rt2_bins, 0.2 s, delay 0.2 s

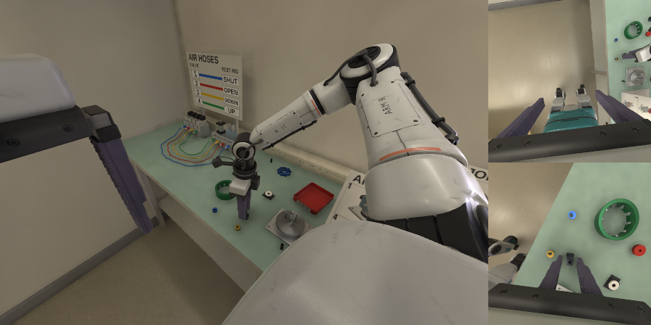R 401 -396 34, 0 0 -100, 35 -94 0, 36. L 304 -25 363, 0 0 -100, 0 -100 0, 128. Base. Head -50 35. Camera 127 -67 540, 53 -63 -57, -77 -64 0

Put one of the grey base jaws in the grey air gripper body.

0 128 128 129 128 128 128 237 128 128 128 128 128 128 0 128 128 128 128 128
